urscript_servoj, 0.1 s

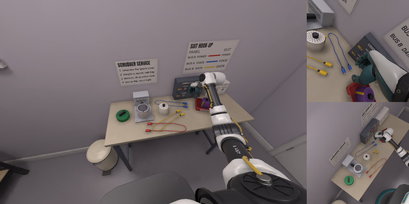R joints 38 37 76 44 -81 -19, 571 -475 153, 0 -1 -100, 98 19 -1, 32, tips 15 23 124, 21 70 126, 4 70 125, -12 71 122, -28 73 109. Torso joints 402. Base. Camera 76 -28 659, 69 -19 -69, -27 -96 0
servoj([0.6693, 0.6471, 1.3204, 0.7673, -1.4151, -0.3332])
rq_move(169)
set_thumb([0.015, 0.023, 0.124])
set_index([0.021, 0.070, 0.126])
set_middle([0.004, 0.070, 0.125])
set_ring([-0.012, 0.071, 0.122])
set_little([-0.028, 0.073, 0.109])
set_torso([0.402])
set_base([0.000, 0.000, 0.0000])

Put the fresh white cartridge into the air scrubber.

servoj([0.7200, 0.5693, 1.3189, 0.8731, -1.5375, -0.5967])
rq_move(168)
set_thumb([0.015, 0.023, 0.125])
set_ring([-0.012, 0.070, 0.122])
